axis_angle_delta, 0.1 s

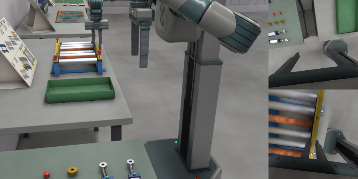R 433 -212 93, 0 0 -100, -100 -1 0, 21. L 347 520 257, 0 0 -100, 0 -100 0, 128. Base. Camera 552 1462 544, -18 -90 -39, -98 19 1

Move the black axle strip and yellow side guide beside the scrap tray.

right position: 0.0 -0.1 2.0; rotation: -0.91 0.42 -0.05 0.1; gripper: 0.1
left position: 0.0 0.0 0.0; rotation: 0.68 -0.73 -0.04 0.1
base: 0.0 0.0 0.0
